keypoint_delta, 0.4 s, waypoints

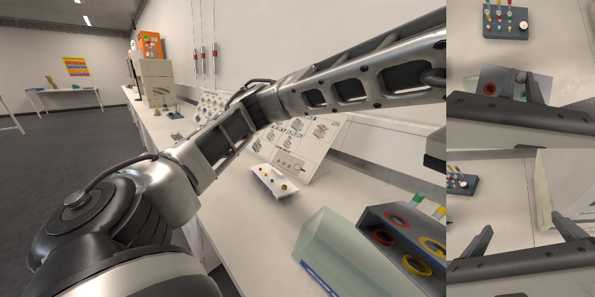R 403 96 -311, 66 66 37, 61 -17 -77, 110. L 296 142 97, 56 83 9, 17 -1 -99, 19. Base. Head 57 27. Camera 408, 0 46 89, 100 0 0

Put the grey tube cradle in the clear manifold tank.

R499500499500499501500499501 L500500500496500518502499481 B500500613
